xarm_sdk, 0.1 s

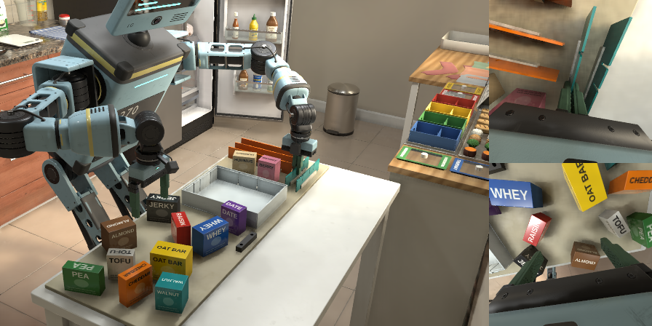R 439 -370 166, 0 0 -100, 0 -100 0, 110. L 595 253 44, 0 0 -100, 100 0 0, 3. Base. Camera 1202 -1352 876, -41 81 -43, 88 47 5
right.set_servo_cartesian([439.3, -370.5, 165.9, 179.9, 0.2, 0.1])
right.set_gripper_position(850)
left.set_servo_cartesian([594.5, 253.3, 44.0, -179.9, 0.2, 90.2])
left.set_gripper_position(21)
base.move(0.0, 0.0, 0.0)

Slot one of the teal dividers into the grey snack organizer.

left.set_servo_cartesian([594.5, 253.3, 46.0, -179.9, 0.2, 90.2])
left.set_gripper_position(0)
